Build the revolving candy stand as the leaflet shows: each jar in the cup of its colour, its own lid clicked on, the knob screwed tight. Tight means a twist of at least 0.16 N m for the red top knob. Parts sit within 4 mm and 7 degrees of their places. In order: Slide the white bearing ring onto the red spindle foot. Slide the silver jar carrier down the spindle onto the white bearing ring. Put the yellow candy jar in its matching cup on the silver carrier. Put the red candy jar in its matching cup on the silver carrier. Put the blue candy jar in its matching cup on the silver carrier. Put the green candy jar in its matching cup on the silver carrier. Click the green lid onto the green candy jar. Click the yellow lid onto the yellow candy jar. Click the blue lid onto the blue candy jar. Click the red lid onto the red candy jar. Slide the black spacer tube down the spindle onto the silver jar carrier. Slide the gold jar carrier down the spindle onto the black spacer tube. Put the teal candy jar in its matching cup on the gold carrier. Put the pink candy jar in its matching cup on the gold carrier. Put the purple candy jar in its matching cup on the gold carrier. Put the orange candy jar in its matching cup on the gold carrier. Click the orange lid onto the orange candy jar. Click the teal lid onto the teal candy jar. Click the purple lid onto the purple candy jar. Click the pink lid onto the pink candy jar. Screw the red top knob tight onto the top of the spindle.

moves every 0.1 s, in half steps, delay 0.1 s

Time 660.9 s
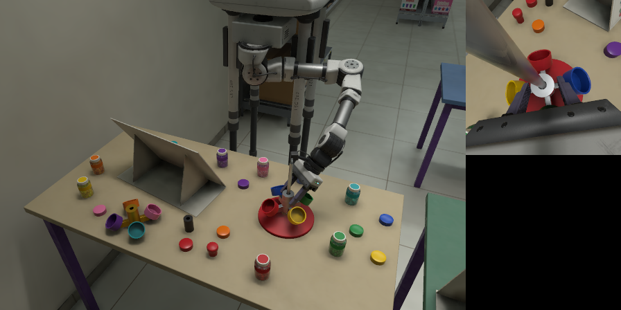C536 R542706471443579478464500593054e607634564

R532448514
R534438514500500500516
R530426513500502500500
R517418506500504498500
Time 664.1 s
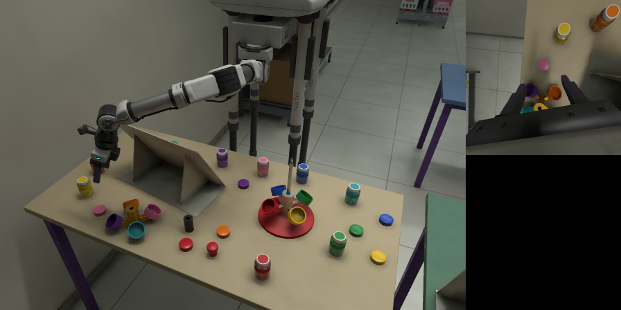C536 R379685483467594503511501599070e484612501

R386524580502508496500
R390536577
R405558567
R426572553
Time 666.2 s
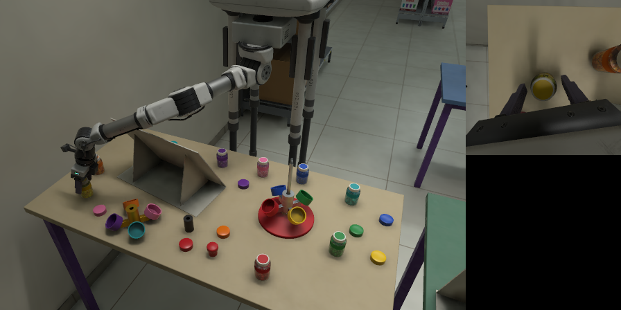C536 R352720503469595504514500599070e455638517

hold
hold
R500500500
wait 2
R500500500500502500460
R500500500500502500460
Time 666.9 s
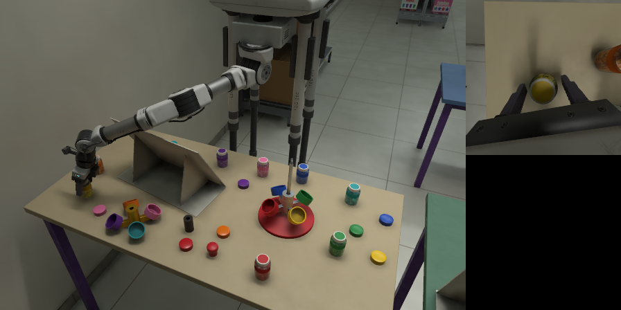C536 R352721503469595504514500599070e455638517

R500500500500500500460
hold
R500500500500500500460
R500500500500500500490
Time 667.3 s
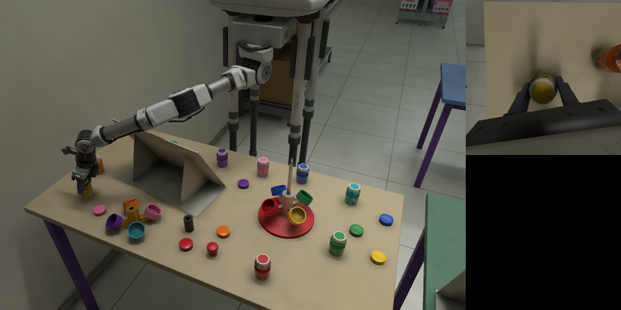C536 R352721503469595504515500599047e455638517

R500488500500500500490
R500468500500500500490
R507456491
R522456479
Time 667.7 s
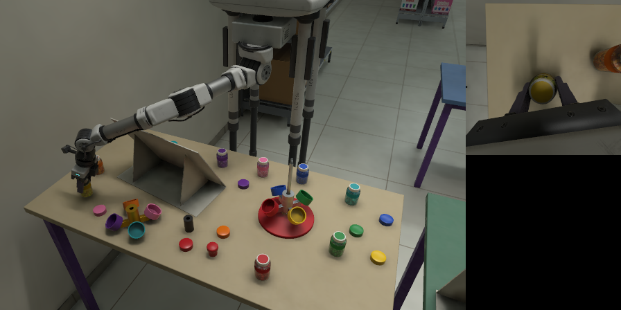C536 R352719503469595504515500599047e455637516

R544462459502498500500
R567460440504494500500
R588458425506492501500
R599458420508490501500
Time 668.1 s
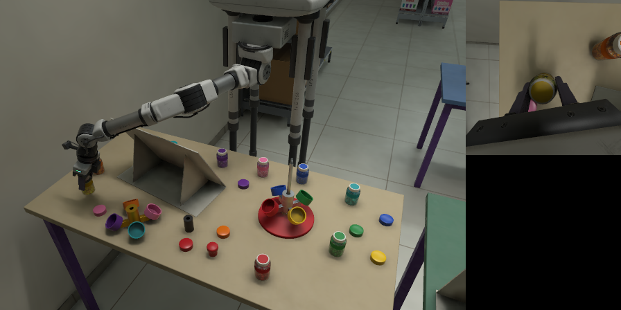C536 R362709493469595505512499599047e468628506

R601460420510488501500
R598462422510488501500
R596464424510488501500
R598464428510488501500
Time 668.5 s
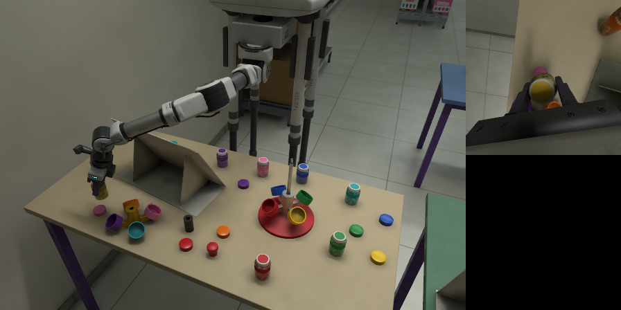C536 R379702479468594508505493600047e482623499

R603462434512486503500
R607460437512486501500
R610460439512486501500
R610464439512488501500
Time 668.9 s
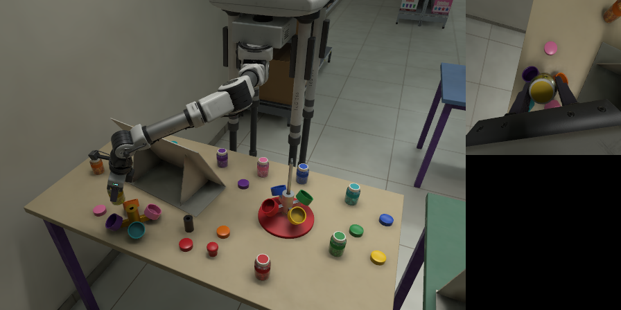C536 R400695465466593512496486599047e501620494

R614468442512486501500
R619470448512486501500
R624472457512486501500
R627474465512486501500e596496509
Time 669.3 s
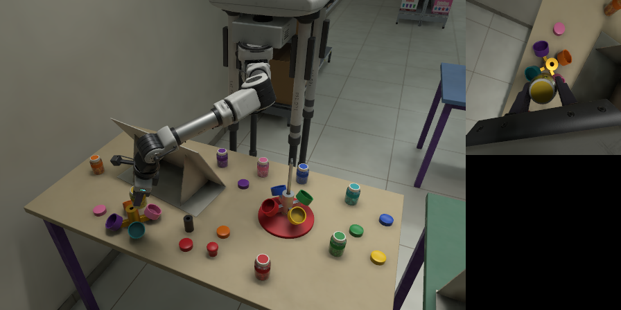C536 R423688453464592516486478597047e519617492

R629476471512486501500
R630480475514486498500
R629482481514486498500
R627484487512486499500
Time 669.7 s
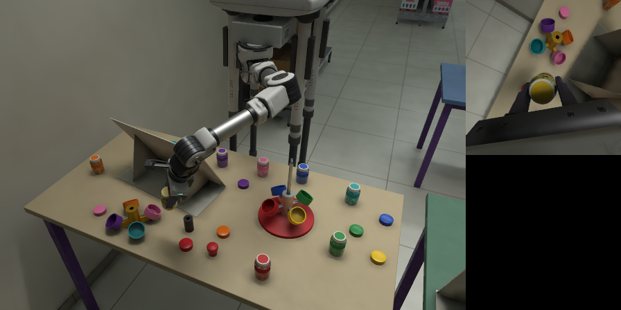C536 R449683446462590520477469592047e538616495

R630490493512486501500
R631498497514486500500
R633504497514488498500
R631506499514488498500
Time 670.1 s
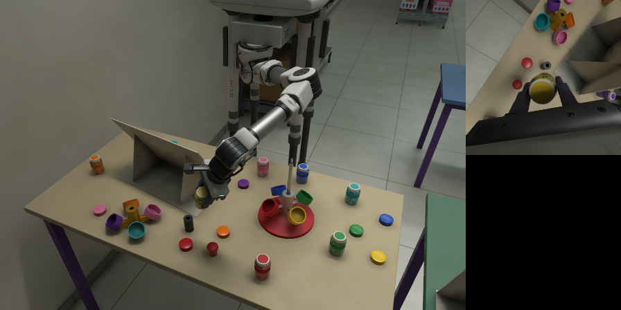C536 R476681444460588524468462587047e554615500

R631512501512488499500
R631520501512486499500
R629526501512488499500
R629532503512488499500
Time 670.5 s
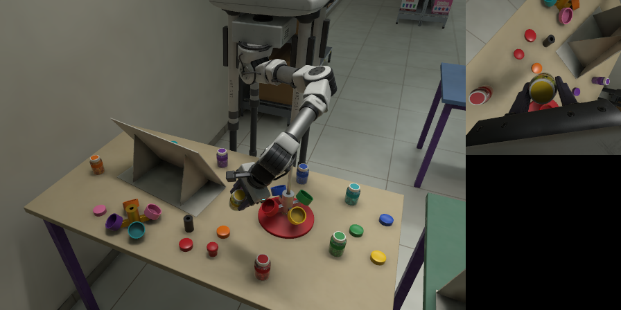C536 R502683444458586528460455580047e567617507

R627534503512488499500
R627534503512488499500
R623534506512490497500
R620534510510492497500
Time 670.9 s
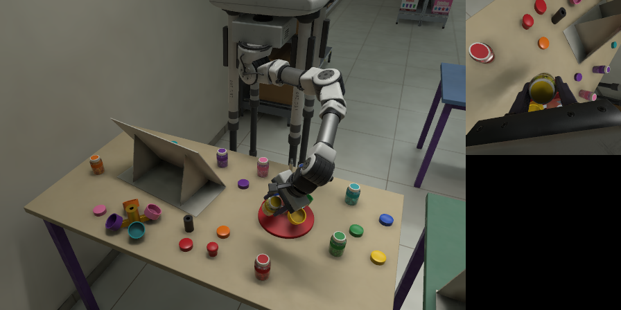C536 R528690444456584531453448572047e575622511

R598530513508494497500
R566526510506494499500
R535518508
R519512506
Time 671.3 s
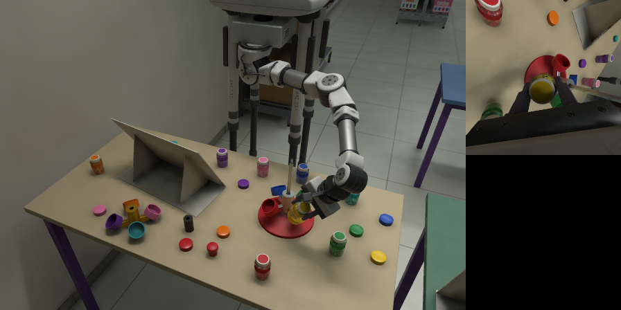C536 R549697446455583534448445565047e579628514

R510506503
hold
hold
R500500500
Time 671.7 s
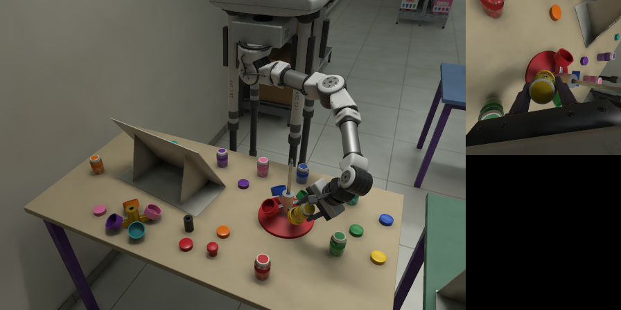C536 R551698446455583534448445565047e579628514

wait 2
R500502502
R498506504
R496508504
R496510504
R498510504
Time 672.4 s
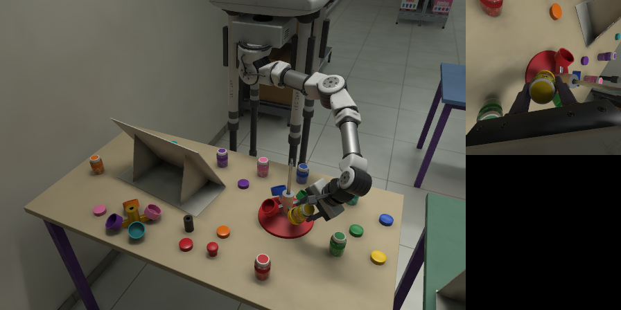C536 R551699447455583534448445565047e580629515

R499510506
R499510506
R497510506
R497510506
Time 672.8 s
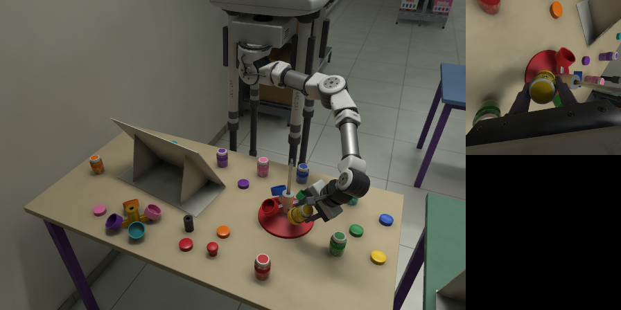C536 R551702448455583534448445565047e580629515

R499510506
R498508504
R498508504
R499508506
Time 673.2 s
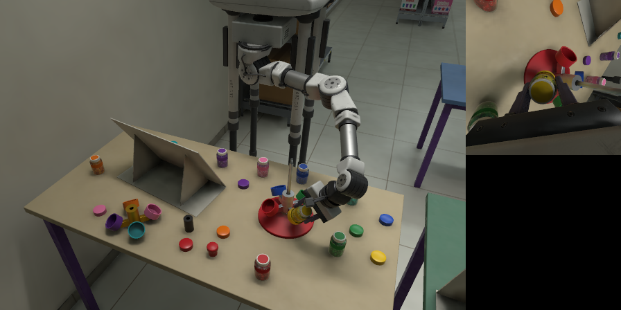C536 R550703449455583534448445566047e581630516

R499510506
R499508506
R497508506
R497508506
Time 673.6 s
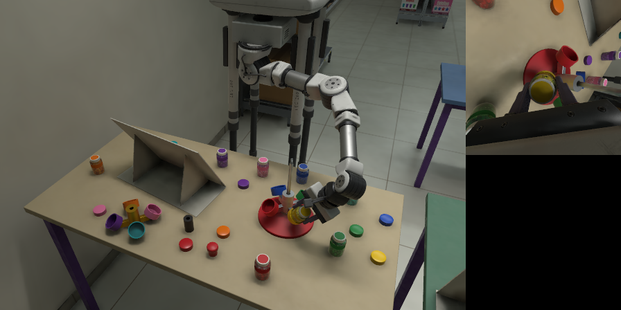C536 R550705450455583534448445565047e582630517

R496508504
hold
hold
R500502502500500500515
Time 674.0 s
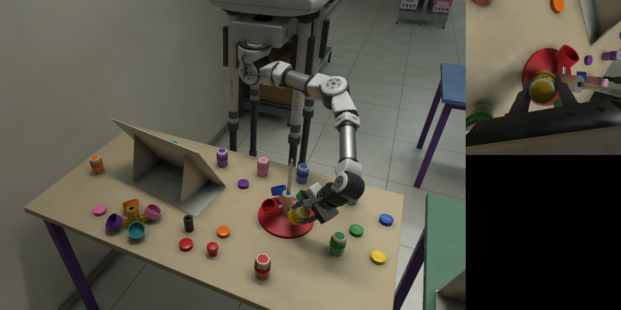C536 R549706451455583534448445565047e582631517

hold
hold
hold
R501492494
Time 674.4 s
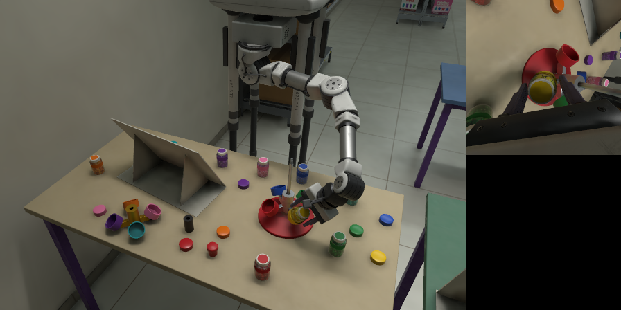C536 R549707452455582534448445565062e582631517

R506476483
R509458473
R512448466
R506448461496500500500
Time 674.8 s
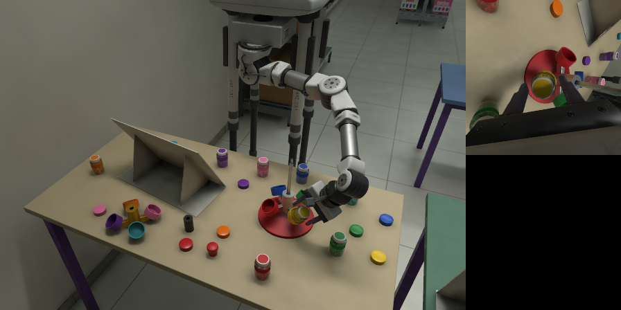C536 R551701448455583534448445565062e581629515

R487460455488502501500
R460476446476504505508
R429488430462508506500
R410494418451510508500
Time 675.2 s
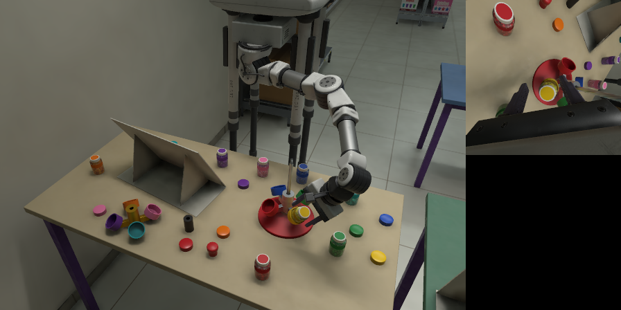C536 R546694438454585526451451572062e576627512

R401502413445510508500
R403514413442510507500
R409534410444510504500
R424544418450510504500
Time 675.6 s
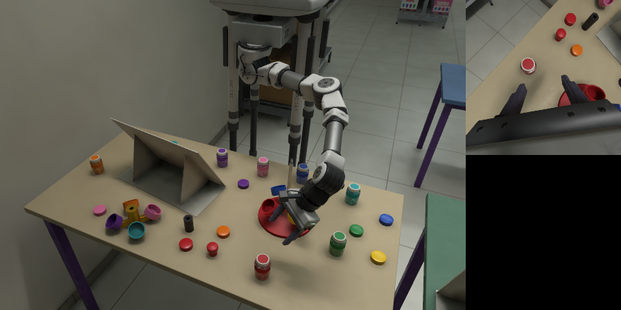C536 R526695421450587497459480589070e574628510

R449544445464506502500
R474532471476502501500
R488522487
R491514495
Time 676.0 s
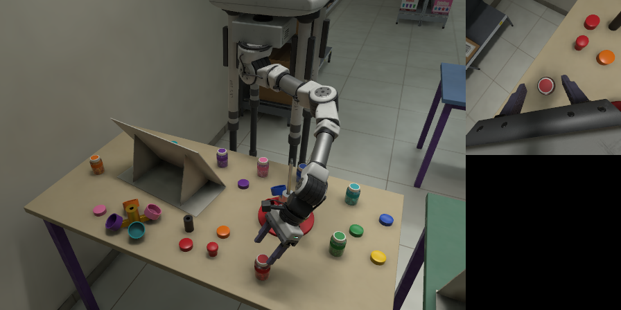C536 R517703411448583480463500593070e571634507

R496508496
hold
hold
hold
hold
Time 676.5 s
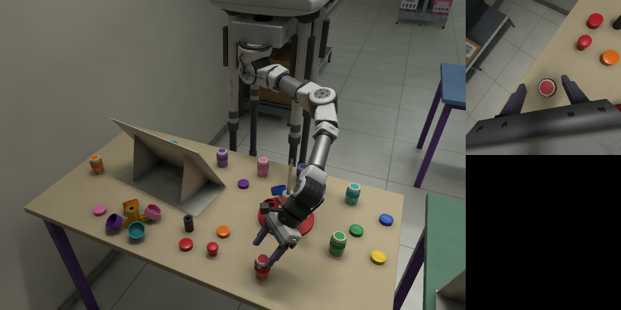C536 R516704410448583479463500593070e571636507

R500520502
R500540502
R500560502
R502564500
R502556502
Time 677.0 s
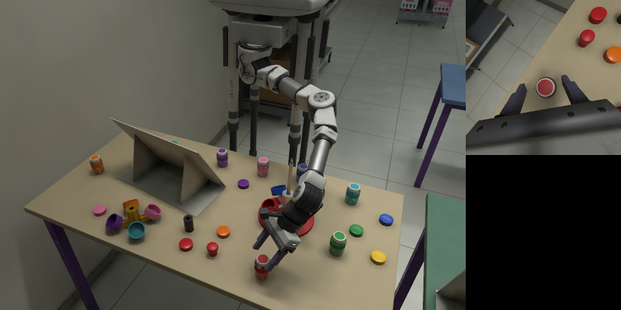C536 R516711411448583479463500593070e570639507

R500540502
R500524500
R500516500
hold
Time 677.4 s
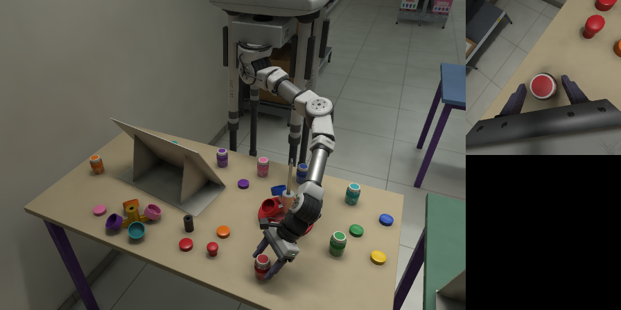C536 R516720411448583479463500593070e569645506

hold
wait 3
R500500500500500500460
R500500500500500500460
R500500500500500500460
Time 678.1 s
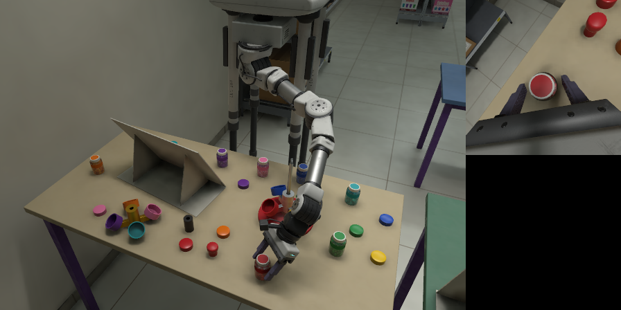C536 R516721411448583479463500593070e569645506

R500500500500500500460
R500500500500500500460
R500500500500500500490
R500490500500500500490
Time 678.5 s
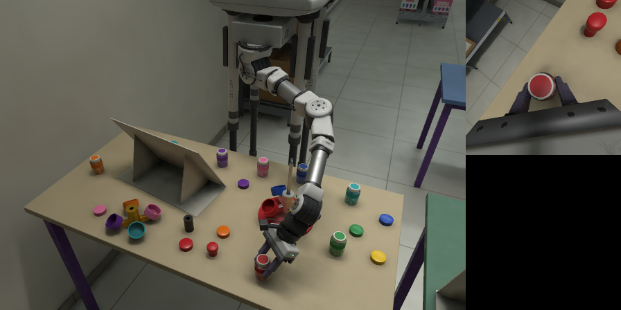C536 R516721411448583479463500593047e569645506

R500468500500500500490
R499450510502506496500
R499444530505514487500
R495442557512524479500e511438507
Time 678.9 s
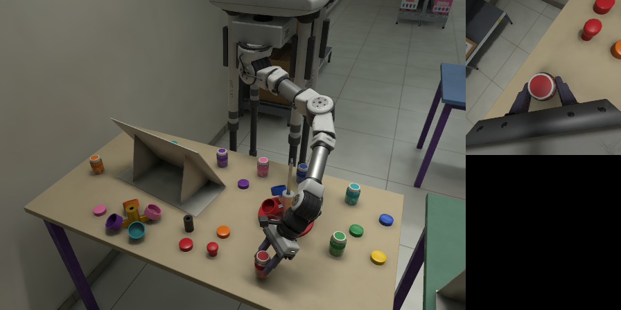C536 R516714412450584481465500594047e570638507

R493438581517534472500
R489438592522542467500
R487442594524544467500
R487454594527546471500
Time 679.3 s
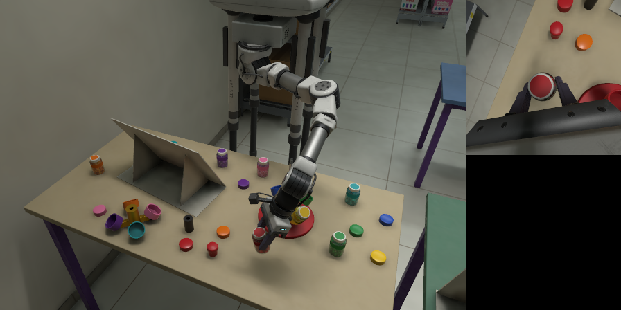C536 R515704426463593498484496599047e571627508

R494472601529546474500
R500488607531544476500
R505496610534544480500
R509502596530538484500
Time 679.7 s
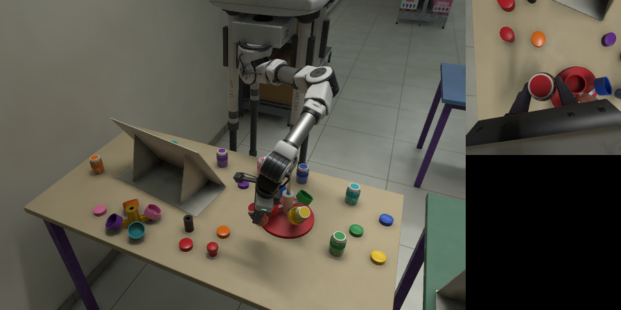C536 R514697449488596527516475596047e566616507

R512508569525528489500
R513510543515516492500
R507508525508508497500
R504504516
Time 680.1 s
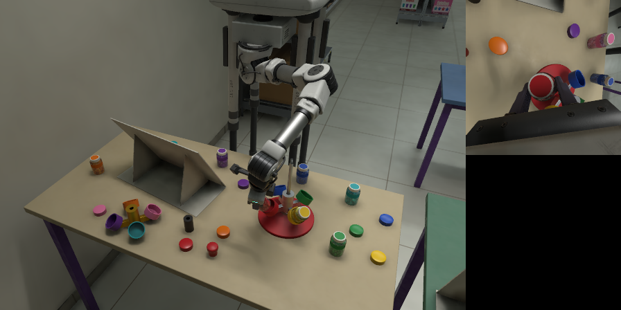C536 R517698461500591541529461587047e566615506

hold
hold
hold
hold
hold
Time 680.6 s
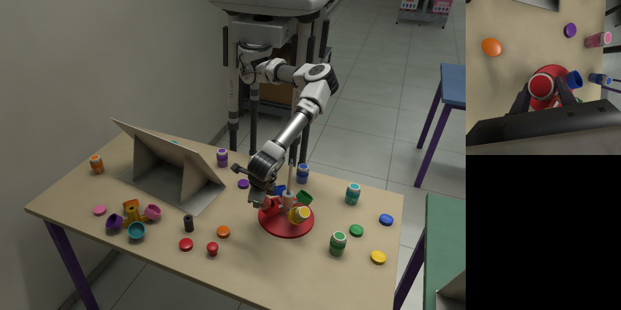C536 R517699463501591542530460587047e566615507

R502502500
R504506502
R506508501
R506510503
R506510503
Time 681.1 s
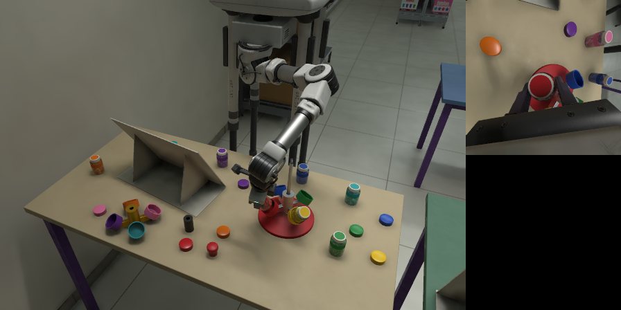C536 R518700463501591542530460587047e567616507

R506510503
R506508503
R506508503
R506506501
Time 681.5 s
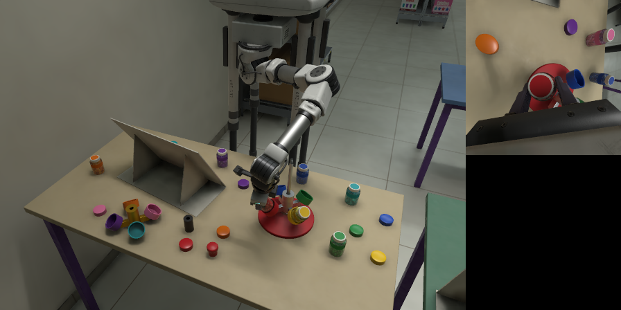C536 R519702464501591542530460587047e568616507

R506506501
R506508501
R506508503
R506508503
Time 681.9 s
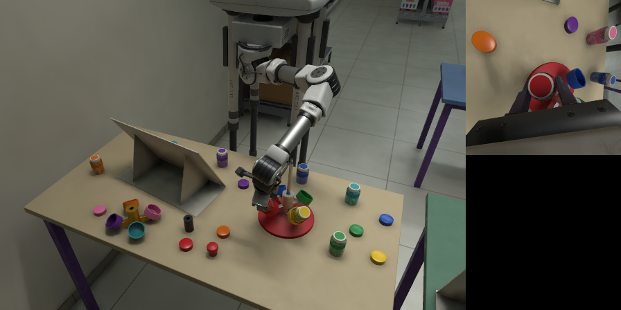C536 R520704464501591542530460587047e568617508

R506508501
R506508501
R508508501
R508510503
